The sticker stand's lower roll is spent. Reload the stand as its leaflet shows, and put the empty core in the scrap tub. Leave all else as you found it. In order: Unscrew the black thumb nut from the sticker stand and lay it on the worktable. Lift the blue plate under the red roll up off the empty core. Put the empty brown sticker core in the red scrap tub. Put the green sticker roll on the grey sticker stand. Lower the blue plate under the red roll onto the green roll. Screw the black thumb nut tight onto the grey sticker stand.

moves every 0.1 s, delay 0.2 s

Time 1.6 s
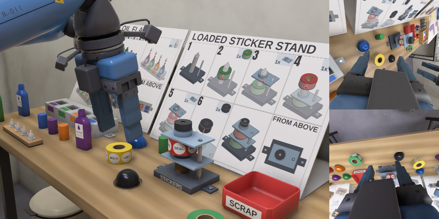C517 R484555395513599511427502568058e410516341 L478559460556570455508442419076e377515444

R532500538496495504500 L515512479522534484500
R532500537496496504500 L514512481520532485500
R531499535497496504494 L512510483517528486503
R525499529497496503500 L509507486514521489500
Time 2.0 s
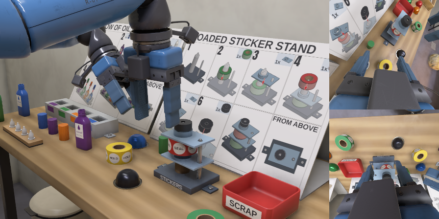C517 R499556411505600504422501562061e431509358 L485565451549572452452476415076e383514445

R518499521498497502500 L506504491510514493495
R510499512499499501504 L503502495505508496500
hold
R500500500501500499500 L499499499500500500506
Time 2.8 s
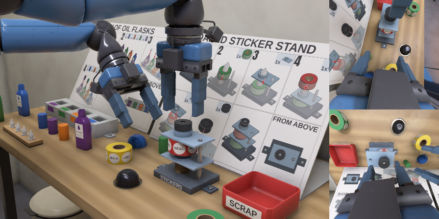C517 R509555423500600500419500558055e447495372 L489568445546574451427500432074e388513445

hold
hold
hold
hold
R500507500500500500491
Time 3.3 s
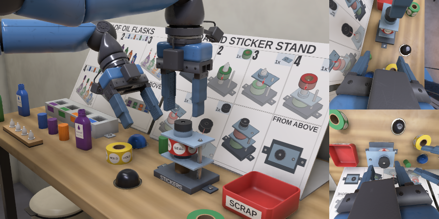C517 R509556423500600500419500558055e447495372 L489568445546574451427500432074e388513445

R500515500500500500489
R500518500
R500515500
R499508500
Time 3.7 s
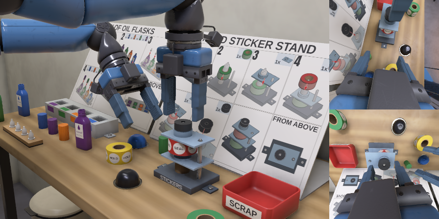C517 R509559423500600500419500558055e447495372 L489568445546574451427500432074e388513445

R499502500500500500500
hold
R500500500500500500482
hold
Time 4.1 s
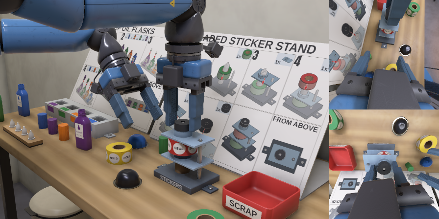C517 R509563423500600500419500558044e448495373 L489568445546574451427500432074e388513445

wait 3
R500500500500500500490
hold
hold
R500500500500486500500
R500500500500471500500
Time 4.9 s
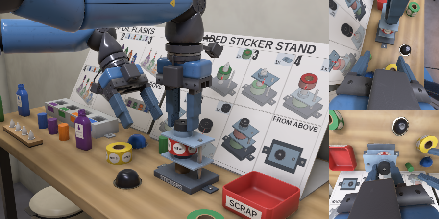C517 R509563423500600500419500558034e448494373 L489568445546574451427500432074e388513445

R500499500500458500500
R500499500500448500500
R500499500500444500500
R500499500500444500500
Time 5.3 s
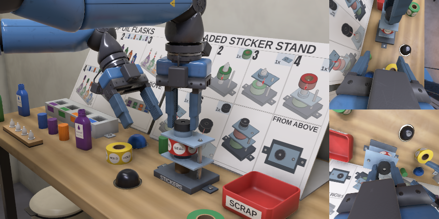C517 R509563423500600500403500524034e448494373 L489568445546574451427500432074e388513445

R500499500500444500500
R500499501500445500500
R500499501500445500500
R500499500500444500500
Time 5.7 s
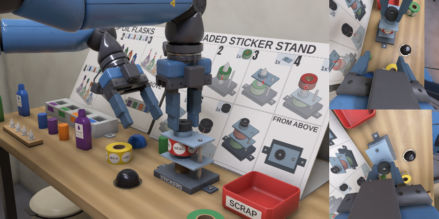C517 R509563423500600500418500442034e448494373 L489568445546574451427500432074e388513445

R500499500500444500500
R499499500500444500500
R499499500500444500500
R499499500500444500500
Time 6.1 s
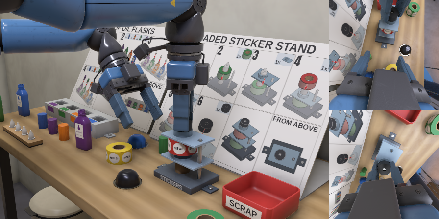C517 R509563423500600500479500402034e448494373 L489568445546574451427500432074e388513445

R499499500500445500500
R499499500500445500500
R499499500500444500500
R499499500500444500500
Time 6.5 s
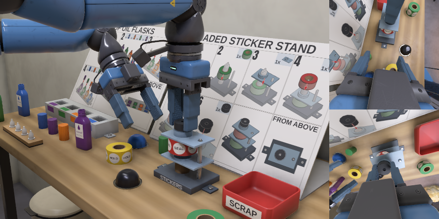C517 R509563423500600500568500426034e448495373 L489568445546574451427500432074e388513445

R499499500500444500500
R499499500500444500500
R500499500500444500500
R500499500500445500500
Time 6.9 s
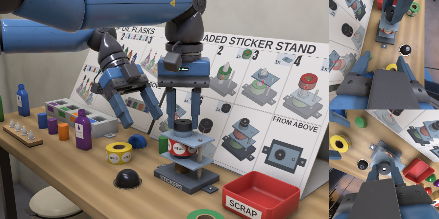C517 R509563423500600500600500503034e448495373 L489568445546574451427500432074e388513445

R500499500500445500500
R500499500500444500500
R500499500500444500500
R500499500500444500500
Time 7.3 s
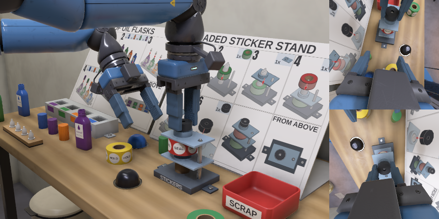C517 R509563423500600500564500577034e448494373 L489568445546574451427500432074e388513445

R500499500500444500500
R500499500500448500515
R500499500500468500509
R500499500500489500500
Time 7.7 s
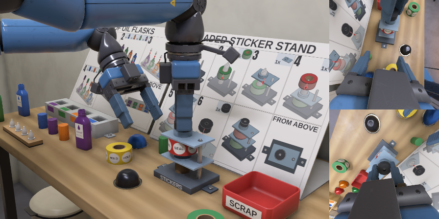C517 R509563423500600500484500599034e448494373 L489568445546574451427500432074e388513445

hold
hold
hold
hold
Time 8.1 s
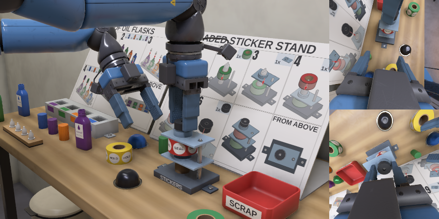C517 R509563423500600500457500590043e448494373 L489568445546574451427500432074e388513445

hold
R500500500500525500500
R500500500500549500500
R500500500500557500500
R499500500500558500500
R499500500500558500500
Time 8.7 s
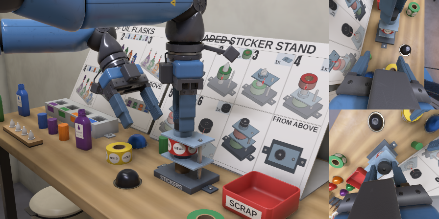C517 R509563423500600500492500600043e448494373 L489568445546574451427500432074e388513445

R500499500500558500500
R500499500500558500500
R500500500500558500500
R499500500500558500500
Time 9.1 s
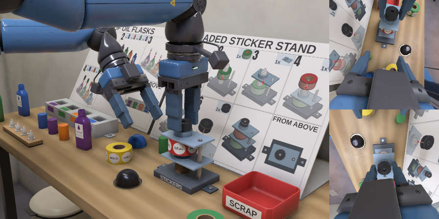C517 R509563423500600500572500569043e448494373 L489568445546574451427500432074e388513445

R499500500500558500500
R500500500500558500500
R500500500500558500500
R500499500500557500500
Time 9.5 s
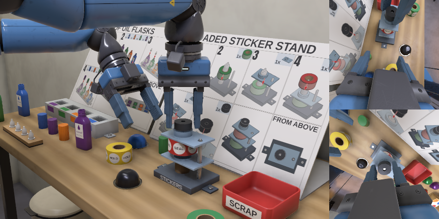C517 R509563423500600500599500488043e448495373 L489568445546574451427500432074e388513445

R499499499500557501500
R499499499500558500500
R500500500500558500500
R500500500500558500500
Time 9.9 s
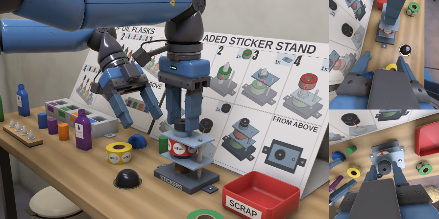C517 R509563423500600500554500416043e448494373 L489568445546574451427500432074e388513445

R500499500500558500500
R500499500500558500500
R500500500500558500500
R500500500500558500500
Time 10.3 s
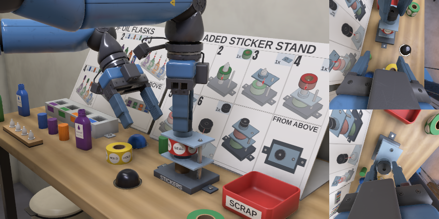C517 R509563423500600500468500405043e448494373 L489568445546574451427500432074e388513445

R500500500500558499500
R500499500500558499500
R500499500500558500500
R500500500500558500500
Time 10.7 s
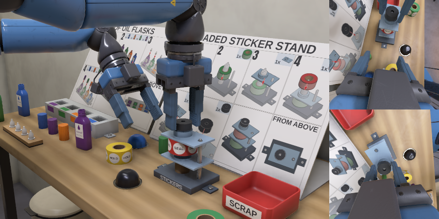C517 R509563423500600500406500465043e448494373 L489568445546574451427500432074e388513445

R500500500500554500487
R499500500500533500500
R500500500500511500500
hold
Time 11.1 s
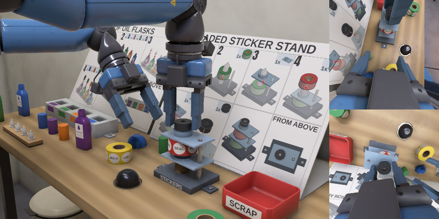C517 R509563423500600500412500548043e448494373 L489568445546574451427500432074e388513445

hold
hold
R500499500500496500494
R500499500500475500500
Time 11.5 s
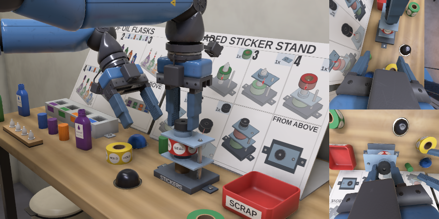C517 R509563423500600500418500557034e448494373 L489568445546574451427500432074e388513445

R500499500500453500500
R500499500501444500500
R500499500501443500500
R500499500500442500500
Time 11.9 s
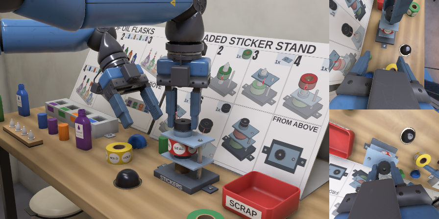C517 R509563423500600500401500512034e448494373 L489568445546574451427500432074e388513445

R500499500500442500500
R500499500500442500500
R500499500500442500500
R500499500500442500500
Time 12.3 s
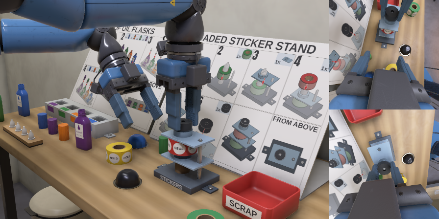C517 R509563423500600500428500431034e448494373 L489568445546574451427500432074e388513445

R500499500500442500500
R500499500500442500500
R500499500500442500500
R500499500500442500500
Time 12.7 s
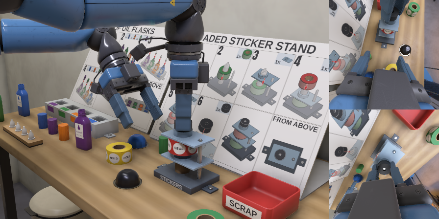C517 R509563423500600500508500400034e448495373 L489568445546574451427500432074e388513445

R500499500500442500500
R500499500500442500500
R500499500500442500500
R500499500500442500500
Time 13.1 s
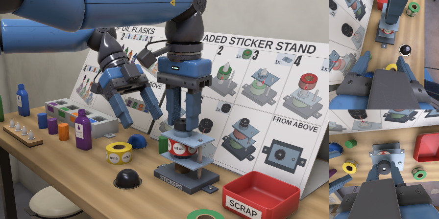C517 R509563423500600500582500443034e448495373 L489568445546574451427500432074e388513445

R500499500500442500500
R500499500500442500500
R500499500500442500500
R500499500500442500500
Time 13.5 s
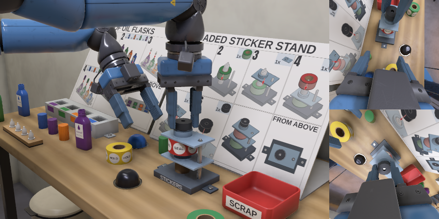C517 R509563423500600500599500517034e448494373 L489568445546574451427500432074e388513445

R500499500500442500500
R500499500500442500500
R500499500500442500500
R500499500500442500500
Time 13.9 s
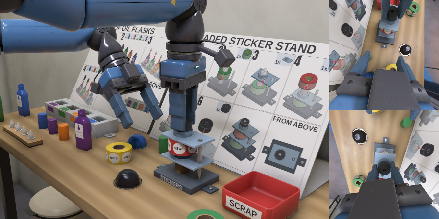C517 R509563423500600500540500592034e448494373 L489568445546574451427500432074e388513445

R500499500500446500514
R500499500500466500509
hold
hold
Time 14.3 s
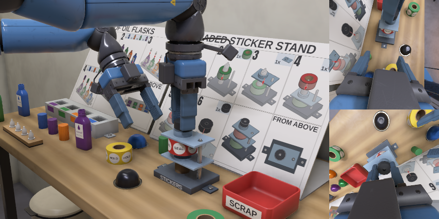C517 R509563423500600500466500594034e448494373 L489568445546574451427500432074e388513445

R499500500500500500500
hold
hold
hold
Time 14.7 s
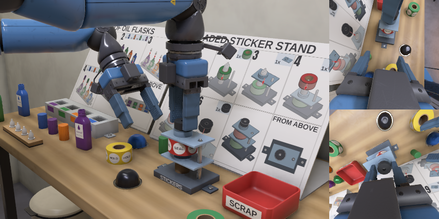C517 R509562423500600500457500590043e448494373 L489568445546574451427500432074e388513445

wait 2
R500500500500525500500
R500500500500549500500
R500499500500557500500
R500499499500558500500
R499500499500558500500
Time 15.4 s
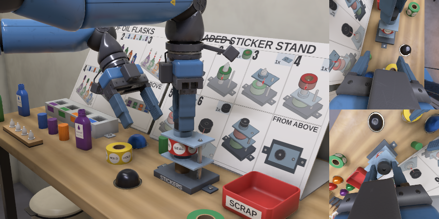C517 R509563423500600500492500600043e448494373 L489568445546574451427500432074e388513445

R499500500500558500500
R500500500500558500500
R500499500500558500500
R500499500500558500500
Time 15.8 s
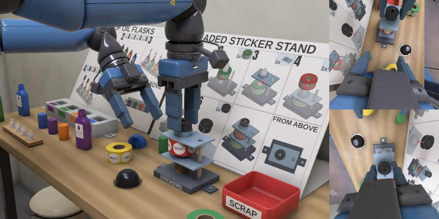C517 R509563423500600500572500569043e448495373 L489568445546574451427500432074e388513445

R500500500500558500500
R500500500500558500500
R500500500500557500500
R500500500500557500500
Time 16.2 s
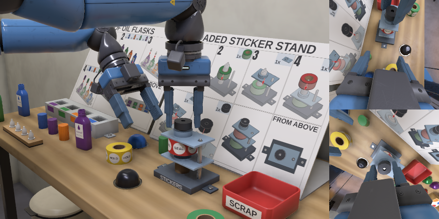C517 R509562423500600500599500488043e448495373 L489568445546574451427500432074e388513445

R500499500500558500500
R499499500500558500500
R499500500500558500500
R500500500500558500500
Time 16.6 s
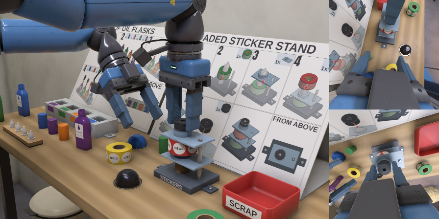C517 R509563423500600500563500422043e448495373 L489568445546574451427500432074e388513445

R500500500500558500500
R500500499500558500500
R500500499500558500500
R500499500500558500500
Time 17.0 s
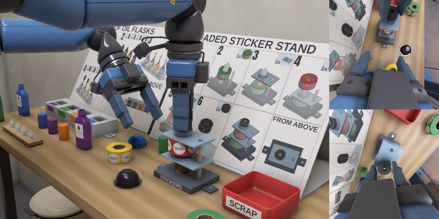C517 R509563423500600500468500405043e448494373 L489568445546574451427500432074e388513445

R500499500500558500500
R500500500500558499500
R500500500500558499500
R499500500501558500500
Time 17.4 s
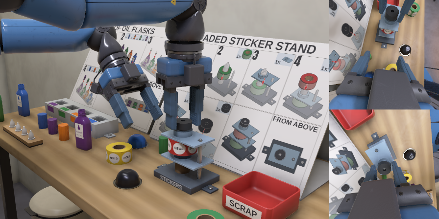C517 R509562423500600500407499464043e448494373 L489568445546574451427500432074e388513445

R499500500501554500487
R500500500500533500500
R500499500500511500500
hold
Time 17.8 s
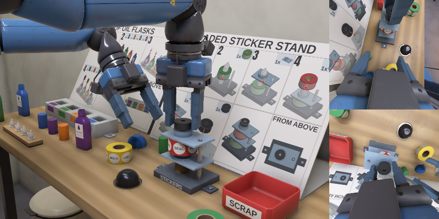C517 R509563423500600500412500548043e448495373 L489568445546574451427500432074e388513445

hold
R500500500
R500500500500496500500
R500500500500475500494
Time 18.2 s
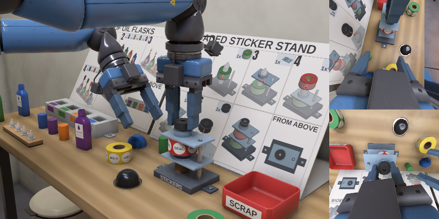C517 R509563423500600500418500557034e448495373 L489568445546574451427500432074e388513445

R500500500500453500500
R500500500500444500500
R500500500500443500500
R500500500500442500500
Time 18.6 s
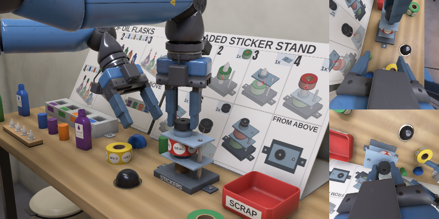C517 R509563423500600500403500523034e448494373 L489568445546574451427500432074e388513445

R500500500500442500500
R500500500500442500500
R500500500500442500500
R500500500500442500500
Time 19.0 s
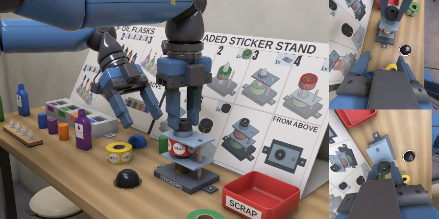C517 R509562423500600500420500439034e448494373 L489568445546574451427500432074e388513445

R500500500500442500500
R500500500500442500500
R500500500500442500500
R500499500500442500500
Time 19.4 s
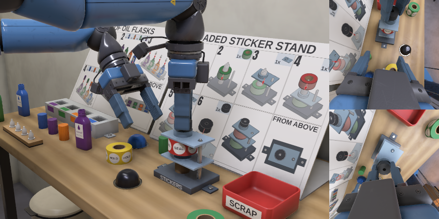C517 R509562423500600500497500400034e448494373 L489568445546574451427500432074e388513445

R500499500500442500500
R500499500500442500500
R500499500500442500500
R500499500500442500500
